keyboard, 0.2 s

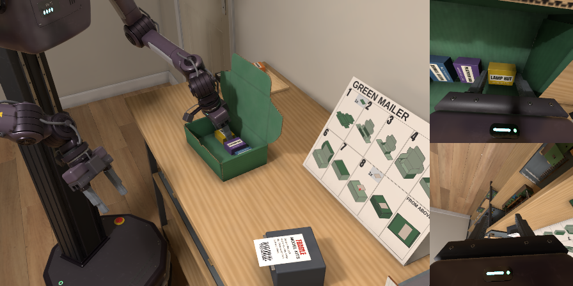R -292 720 772, 51 82 -28, 48 0 88, 60. L -22 831 1187, 27 95 15, -50 0 87, 61. Base. Camera 860, -4 59 81, 100 6 0

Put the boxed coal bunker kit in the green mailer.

L> a1 r27 s1 z8
